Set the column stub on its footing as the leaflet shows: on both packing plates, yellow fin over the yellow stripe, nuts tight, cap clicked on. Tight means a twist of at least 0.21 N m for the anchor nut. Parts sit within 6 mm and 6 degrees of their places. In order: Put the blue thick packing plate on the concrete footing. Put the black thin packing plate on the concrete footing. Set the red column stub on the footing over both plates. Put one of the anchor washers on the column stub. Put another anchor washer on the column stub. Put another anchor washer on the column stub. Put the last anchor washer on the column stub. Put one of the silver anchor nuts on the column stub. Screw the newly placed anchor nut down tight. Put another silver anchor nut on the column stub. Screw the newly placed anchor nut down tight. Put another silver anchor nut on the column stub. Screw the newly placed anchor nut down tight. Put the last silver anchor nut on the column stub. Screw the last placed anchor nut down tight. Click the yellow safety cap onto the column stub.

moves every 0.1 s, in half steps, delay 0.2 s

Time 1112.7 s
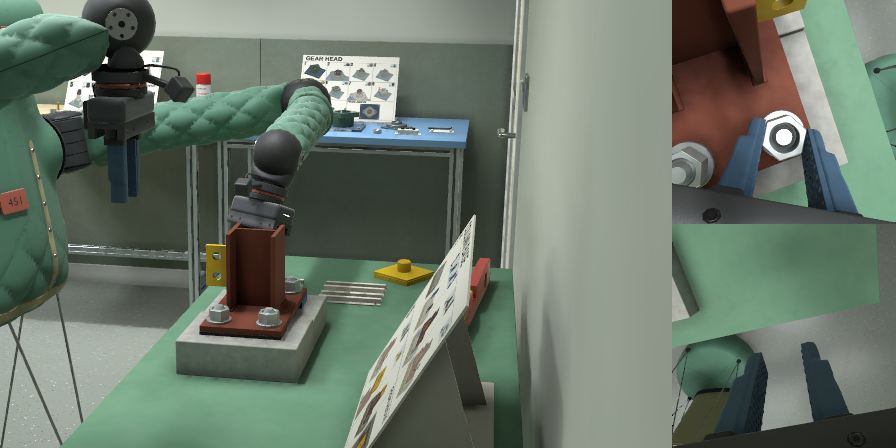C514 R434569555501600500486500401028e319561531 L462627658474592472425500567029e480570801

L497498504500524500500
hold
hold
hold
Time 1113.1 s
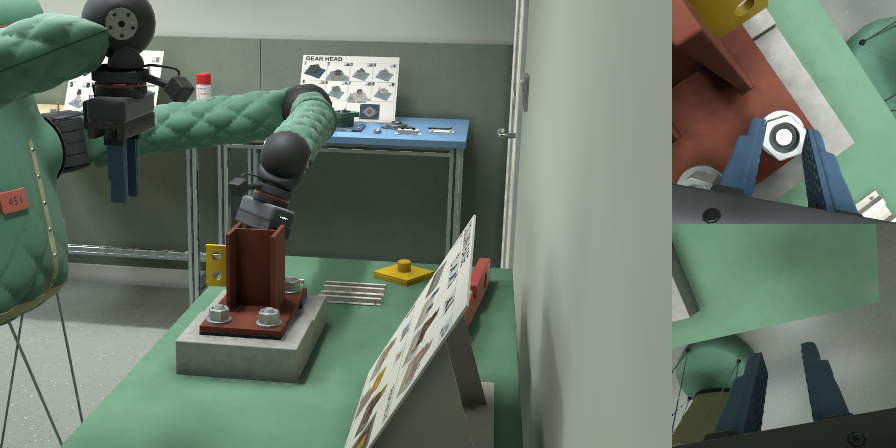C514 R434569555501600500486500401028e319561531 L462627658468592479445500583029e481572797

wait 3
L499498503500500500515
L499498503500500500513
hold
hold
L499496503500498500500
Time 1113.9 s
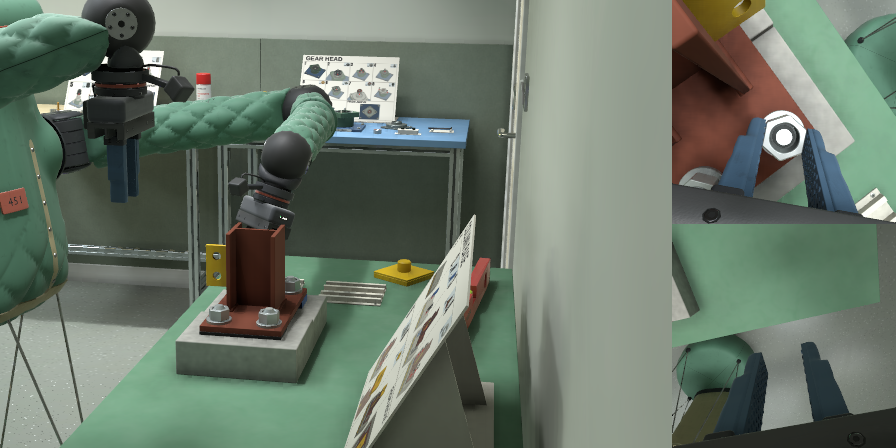C514 R434569555501600500486500401028e319561531 L462627658468593479445500584038e481572797

L498498501500486500500
L498498501499470498500
L499498503499462498500
L497496504500460500500
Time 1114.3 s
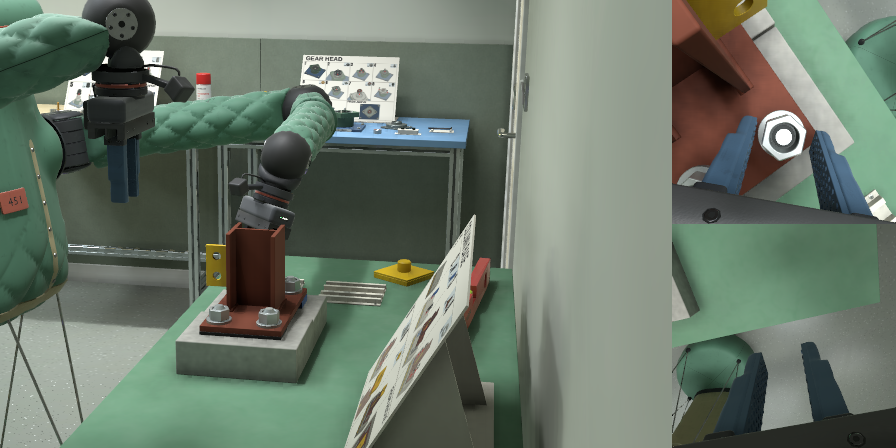C514 R434569555501600500486500401028e319561531 L462627658469592478442500581042e481572798

L497496504500460500500
L499496503500460500500e496482506
L499498503498460501500
L499498503498460501500
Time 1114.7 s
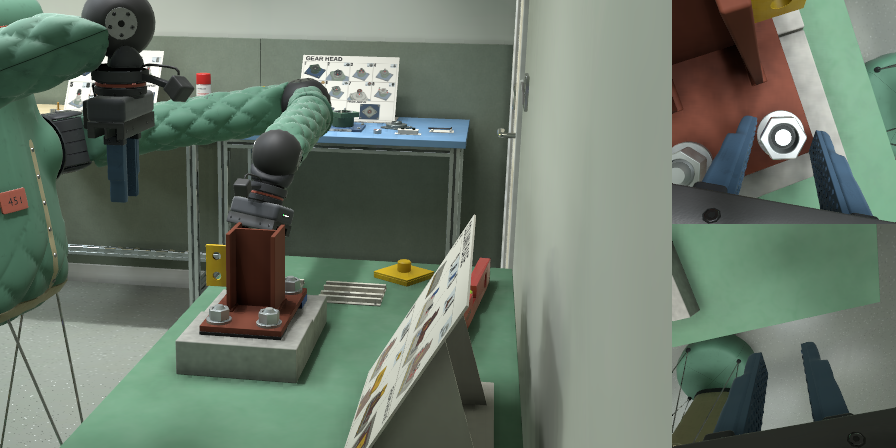C514 R434569555501600500486500401028e319561531 L462627658478593469419500558042e480567802

L499498503500460500500
L498496501500460500500
L498496501500460500500e495474491
L499496503500460500500
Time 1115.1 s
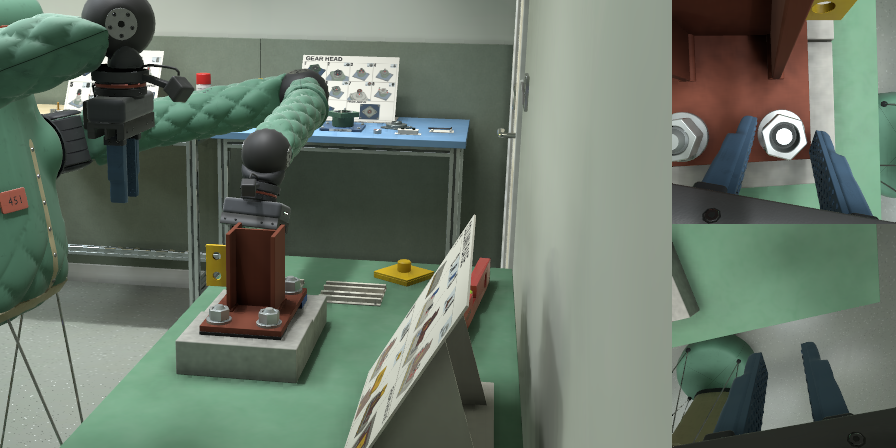C514 R434569555501600500486500401028e319561531 L462628658487593464406500535042e479563804

L499496503499460498500
L499496503499462498500
L497498504500462500500
L499498503500460500500
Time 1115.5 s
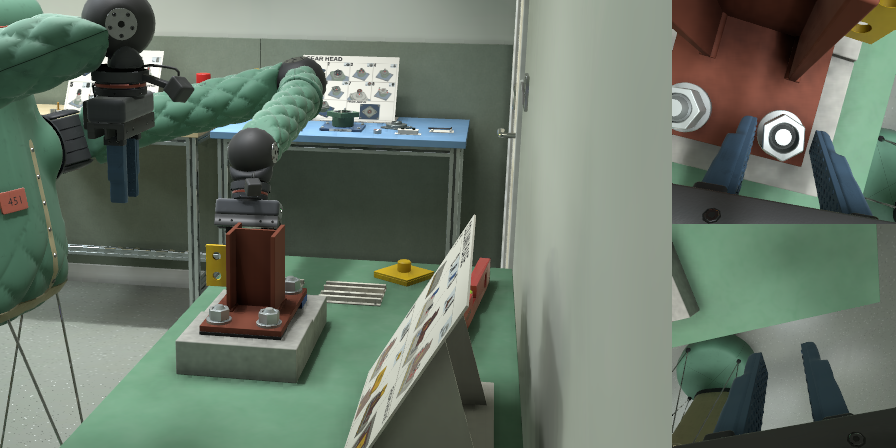C514 R434569555501600500486500401028e319561531 L463627658498592462400500505042e477557804

L501496502500460500500e498478479
L499496503500460500500
L499496503500462500500
L499498503500460500500
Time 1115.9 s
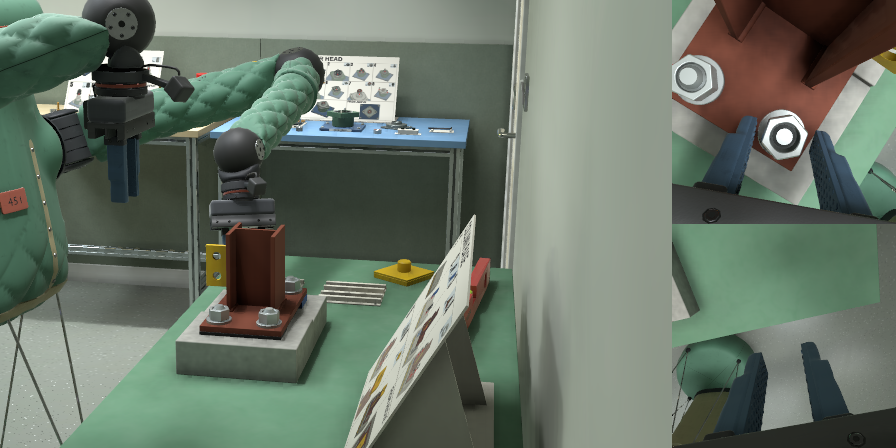C514 R434569555501600500486500401028e319561531 L463627659509592463403500475042e476551802

L499498503500460500500e498482470
L497498504500460500500
L497496504500460500500
L499498503500462500500
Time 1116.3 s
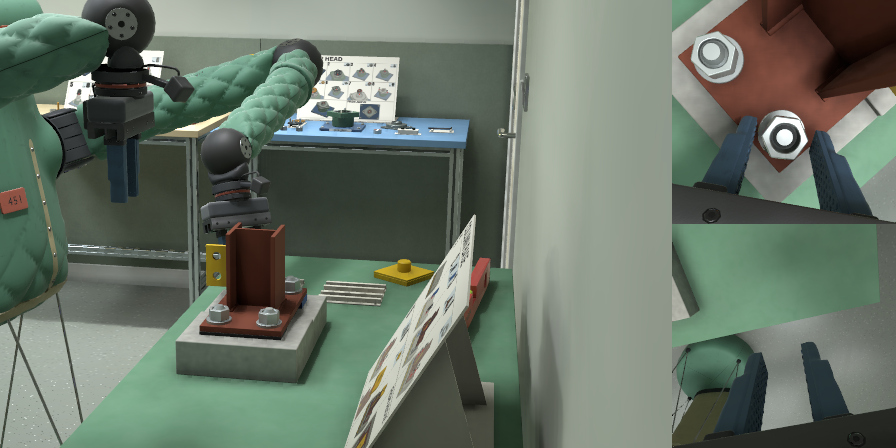C514 R434569555501600500486500401028e319561531 L463628659519592467415499448042e475547797

L499498503500460500500
L499498503500460500500e498486461
L499496503500460500500
L499496503500462500500
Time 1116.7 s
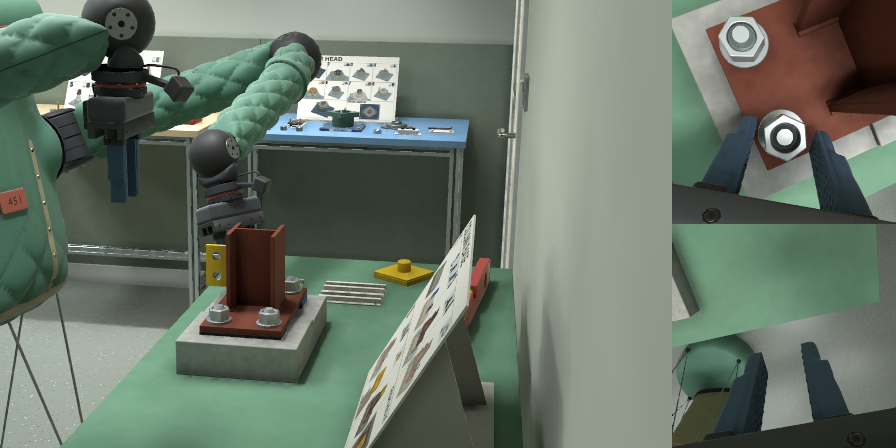C514 R434569555501600500486500401028e319561531 L463628659528593474434499425042e474543792

L497496504500474500500
hold
hold
hold
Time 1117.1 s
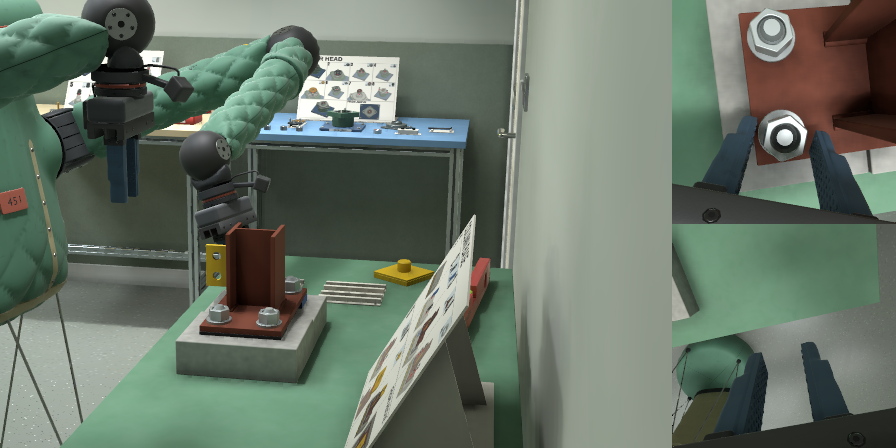C514 R434569555501600500486500401028e319561531 L463627659533593482455499411042e474540786

L498498501499500498496
hold
L498496501500500500496
L498496501500500500495
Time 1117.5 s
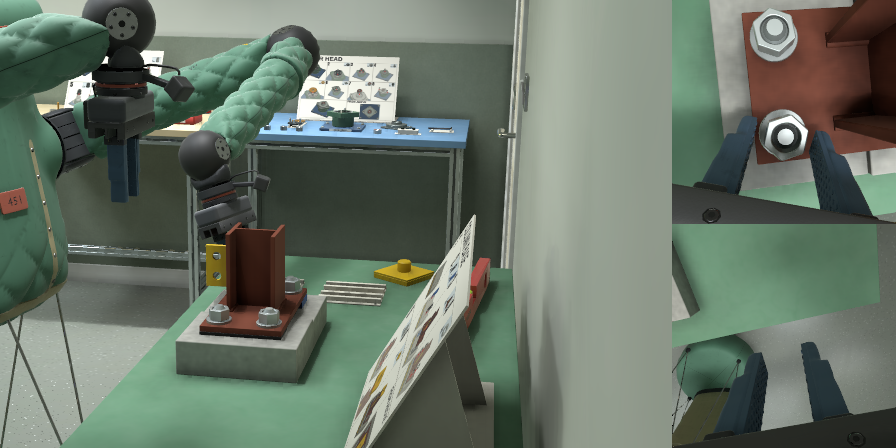C514 R434569555501600500486500401028e319561531 L463627659534592482456499410041e474540786

hold
L499498503
L499498503500500500496
hold
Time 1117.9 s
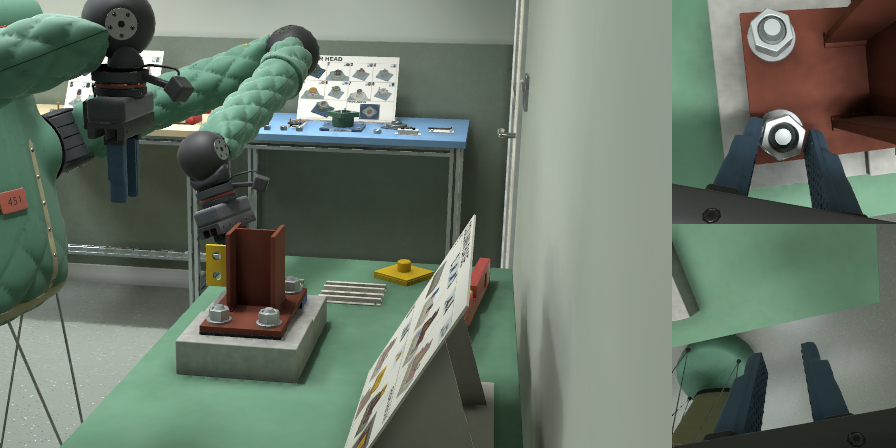C514 R434569555501600500486500401028e319561531 L463627659534592482456499410033e474540786

L499498503500500500496
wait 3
L498498501500516500500
L498498501500534500500
L498498501500540500500e506520521
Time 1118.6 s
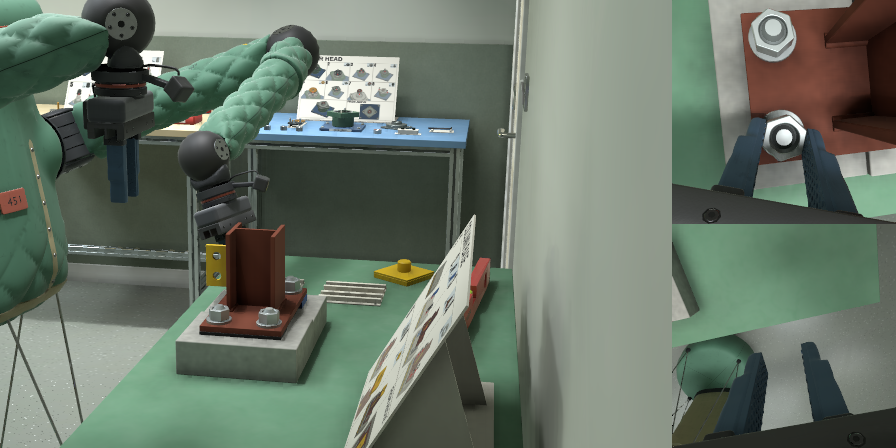C514 R434569555501600500486500401028e319561531 L463627659534592483456499410029e474540786

L496498502500540500500
L496498502500540500500
L496498502500540500500
L498498501500542500500
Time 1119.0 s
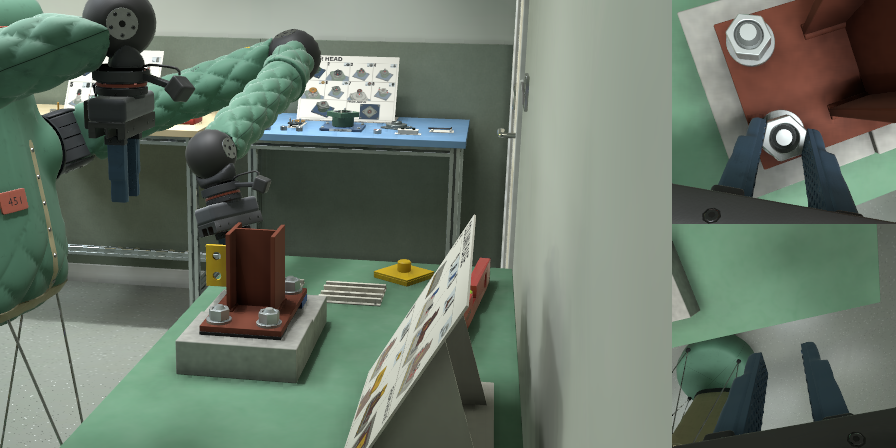C514 R434569555501600500486500401028e319561531 L463627659528592474434499425029e474543791

L498498501500540500500e506522517
L498498501500540500500
L498498501500540500500
L498498501500540500500
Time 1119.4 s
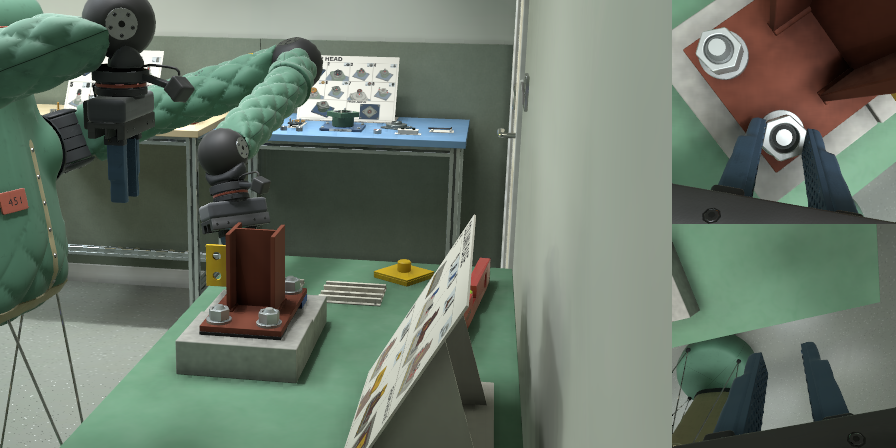C514 R434569555501600500486500401028e319561531 L463627659519592467414499448029e475547797

L496498502499540498500
L496498502499540498500e507526505
L496498502500540500500
L496498502500540500500
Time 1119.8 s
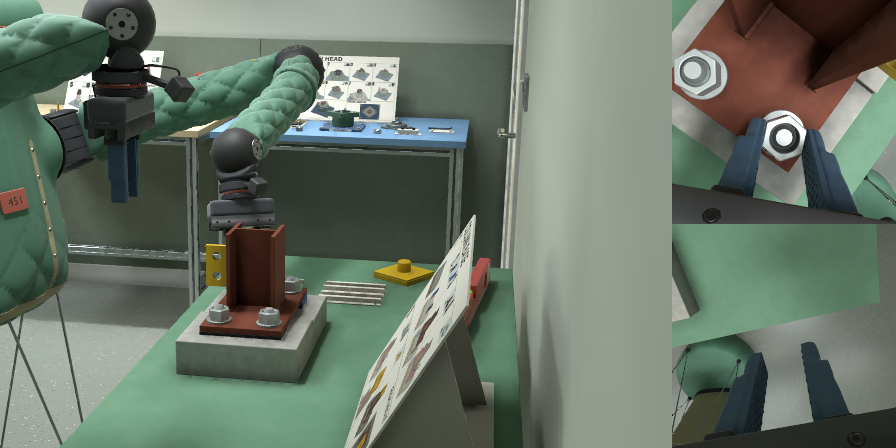C514 R434569555501600500486500401028e319561531 L463627658509592463403500476029e476552801

L496498502500540500500
L496498502500540500500
L498498501499538498500
L498498501499540498500
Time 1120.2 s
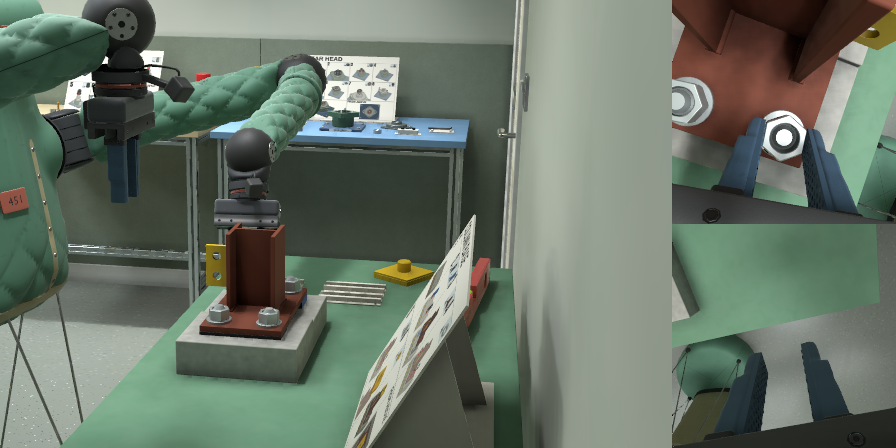C514 R434570555501600500486500401028e319561531 L463627658497593462400500506029e477557804

L498498501500540500500e509530487
L498498501500540500500
L496498502499540498500
L496498502499538498500
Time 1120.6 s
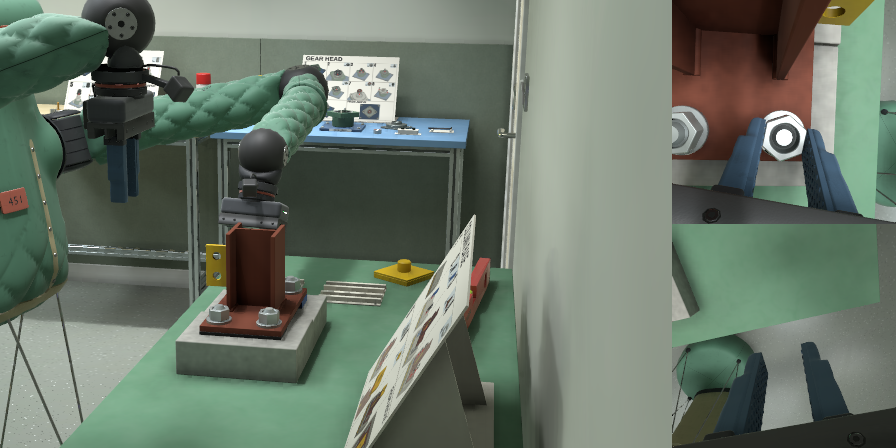C514 R434569555501600500486500401028e319561531 L462628658486593465406500535029e478562803

L496498502500540500500
L498498501500540500500
L498498501500540500500
L498498501499540498500e507520470
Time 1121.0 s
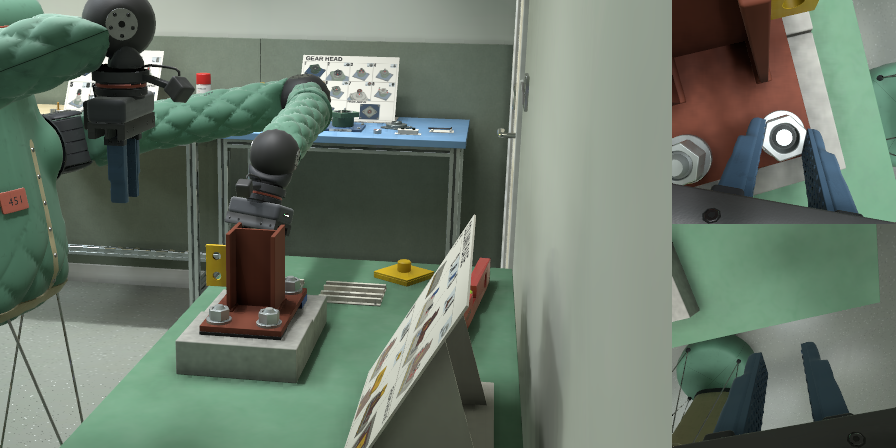C514 R434569555501600500486500401028e319561531 L462628658477593470421500561029e480567801

L498498501497536499500
L498498501498524501500
hold
hold
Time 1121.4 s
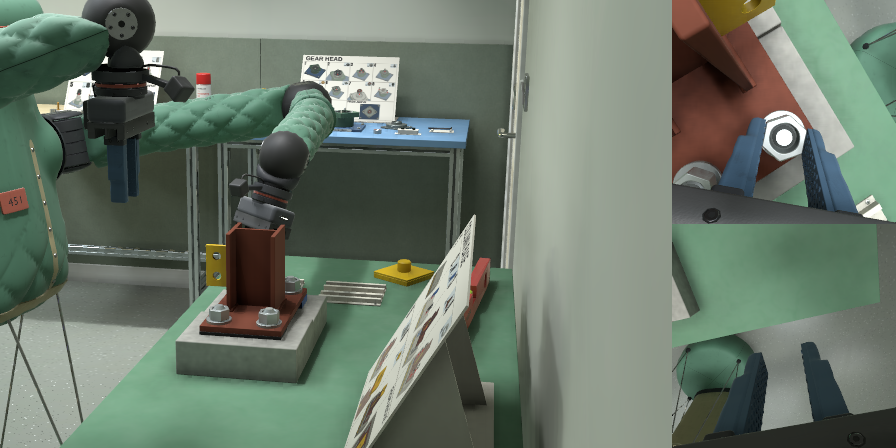C514 R434569555501600500486500401028e319561531 L462628658469593478442500581029e481571797

hold
L499498503500498500514
hold
hold
hold
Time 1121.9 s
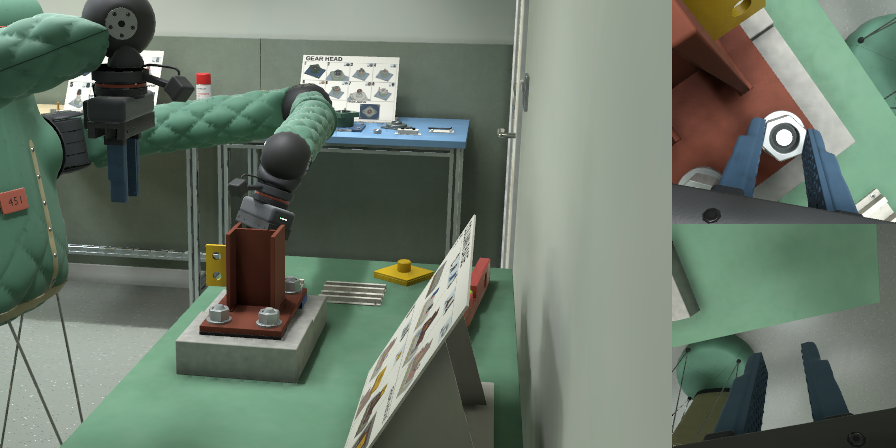C514 R434569555501600500486500401028e319561531 L462628658468593479445500583029e481571797

L499498503499498498500
L499498503499484498500
L497496504500468500500
L497496504500462500500
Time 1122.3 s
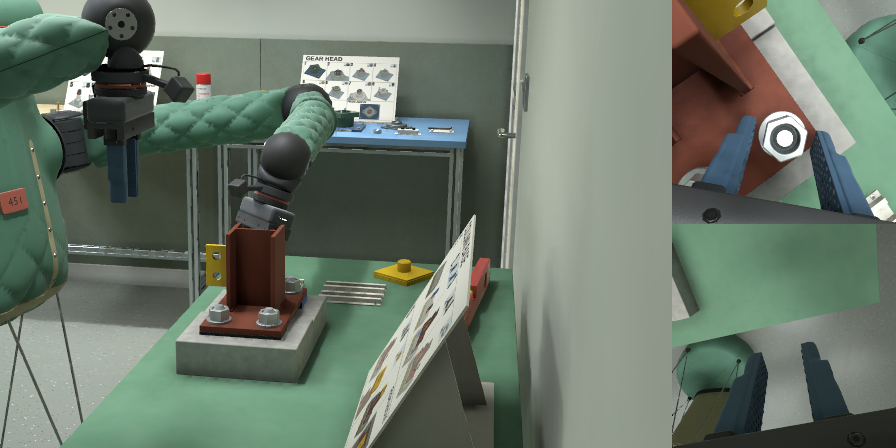C514 R434569555501600500486500401028e319561531 L462628658469593479444500583043e481571797

L499496503500460500500
L498496501498460501500e496480505
L498498501498460501500
L499496503500460500500
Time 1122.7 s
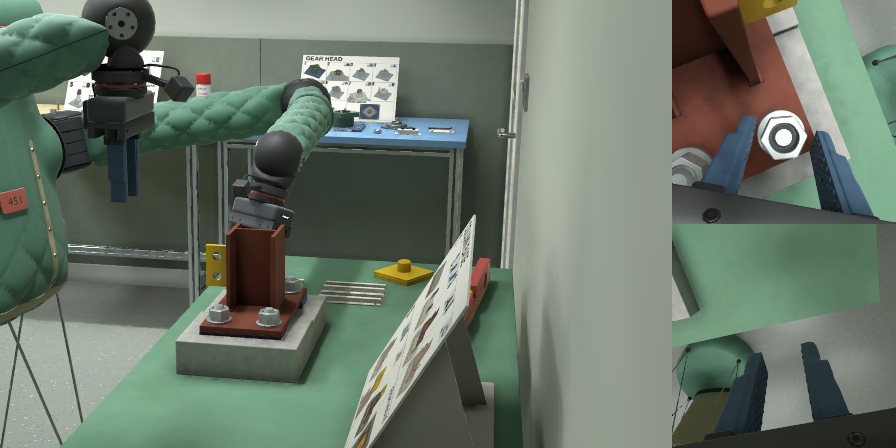C514 R434569555501600500486500401028e319561531 L462628658475593472424500565043e480568801

L500496504500460500500
L501496502500460500500
L499498503500460500500
L499498503500460500500
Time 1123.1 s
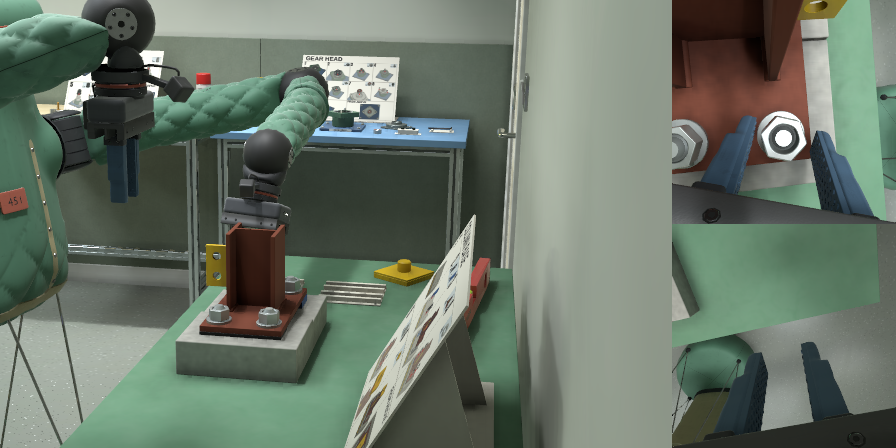C514 R434569555501600500486500401028e319561531 L462628658485593465408500540043e478563803

L498498501499460498500
L498496501499462498500
L499496503500460500500e496476484
L499496503500460500500
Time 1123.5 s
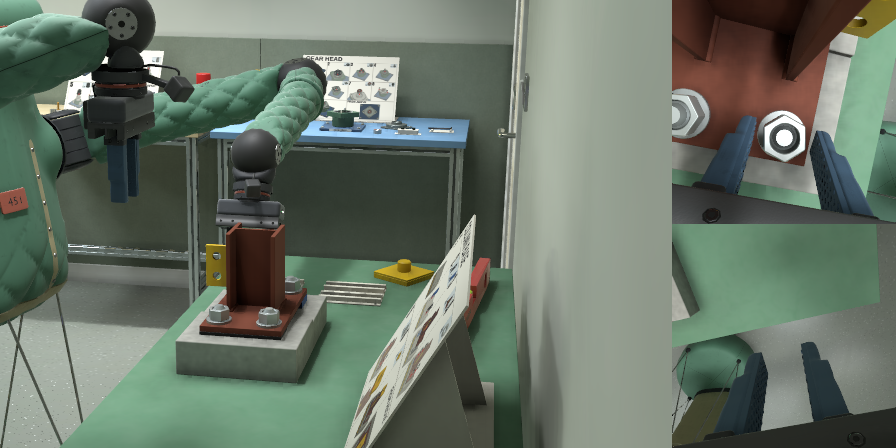C514 R434569555501600500486500401028e319561531 L463628658496593462401500511043e477557804

L499496503500462500500
L499498503500462500500
L499498503500460500500e498480479
L497498504500460500500
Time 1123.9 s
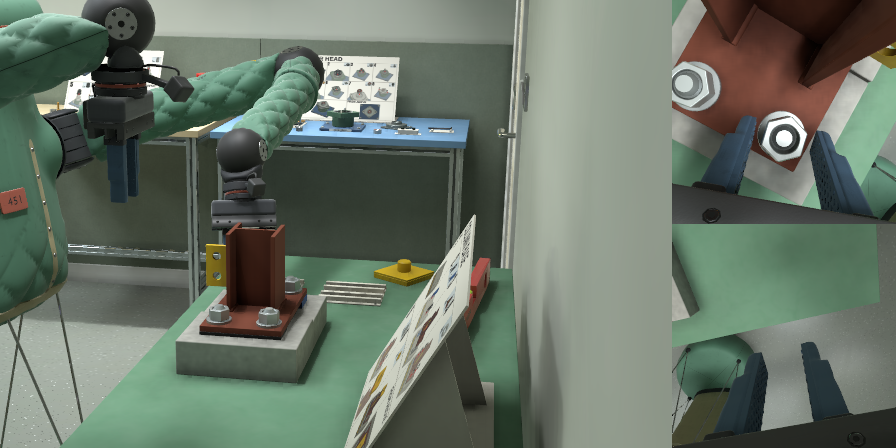C514 R434569555501600500486500401028e319561531 L463628658507593463402500481043e476551802

L497496504500460500500
L499494503500460500500
L499496503500460500500e499484467
L499498503499460498500
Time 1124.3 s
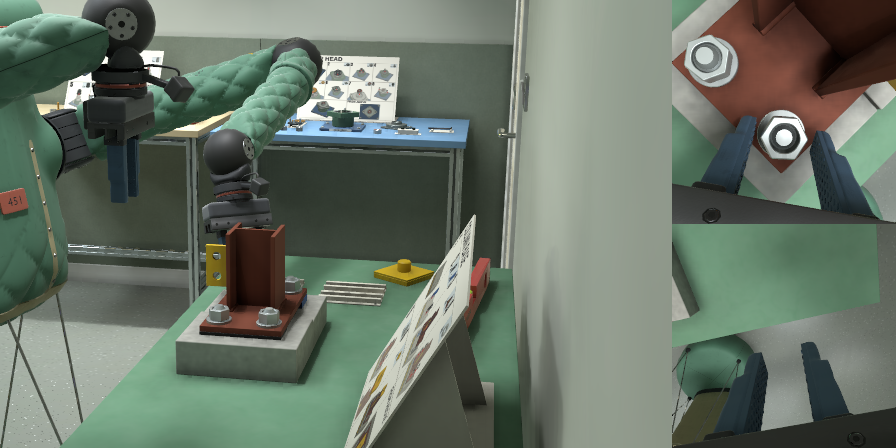C514 R434569555501600500486500401028e319561531 L463628659517593466412500453043e475546798

L499498503499460498500
L497498504500460500500
L499496503500462500500e497488459
L499496503500460500500
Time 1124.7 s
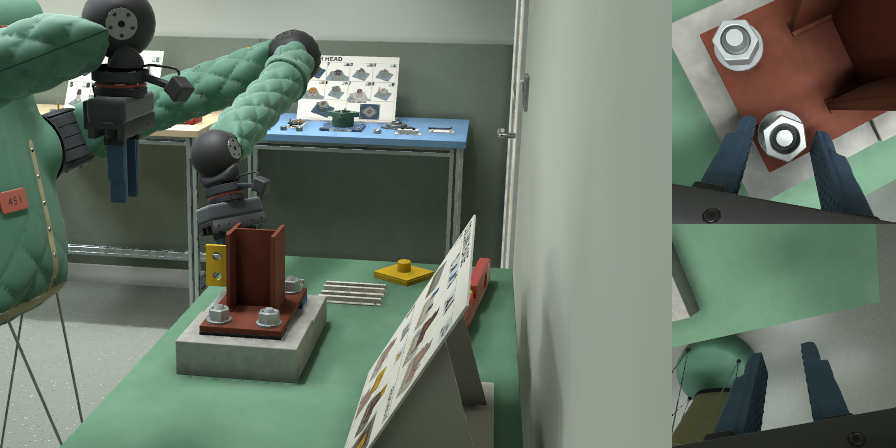C514 R434569555501600500486500401028e319561531 L463628659528592474432499427043e474542791

L499496503500464500500
L499498503500478500500
hold
hold
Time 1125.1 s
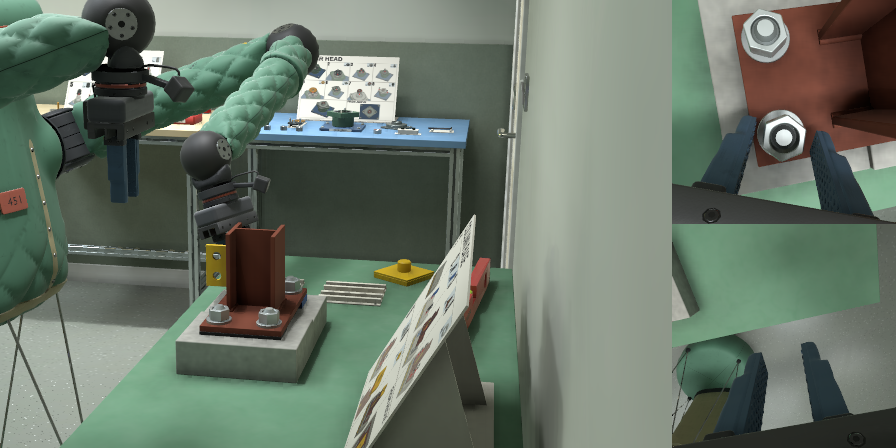C514 R434569555501600500486500401028e319561531 L463628659533592481452499412043e473539786

hold
L497496504500500500496
hold
hold
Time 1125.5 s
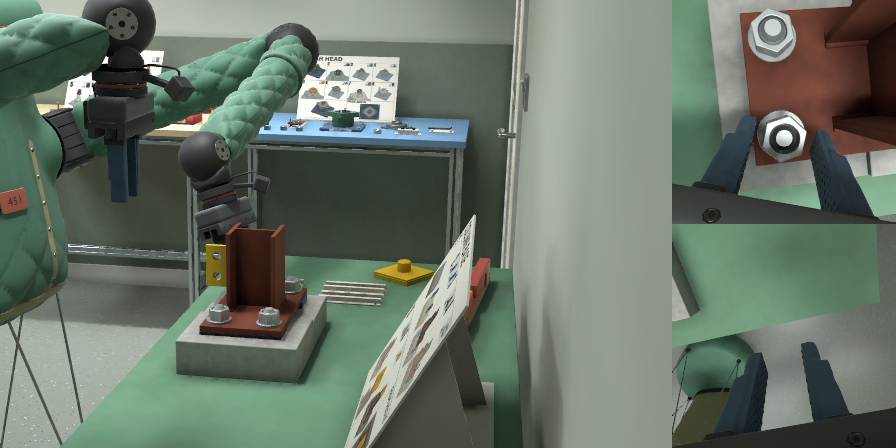C514 R434569555501600500486500401028e319561531 L463628659534592482455499410043e473539785

L499498503500500500496
hold
hold
L497496504500500500496
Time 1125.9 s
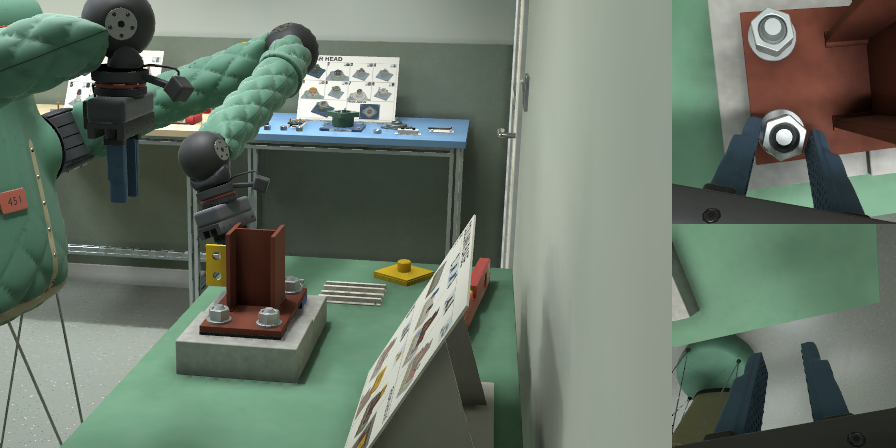C514 R434569555501600500486500401028e319561531 L463628659534593483456499410035e473539785

hold
L498496501500500500496
L498498501
L499498503499500498496
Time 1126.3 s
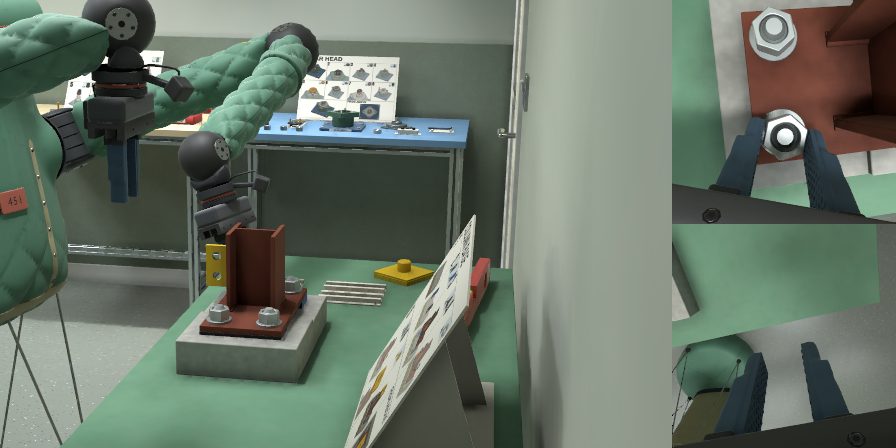C514 R434569555501600500486500401028e319561531 L463628659534593483456499410030e473539785

hold
hold
hold
L499498503500516500500
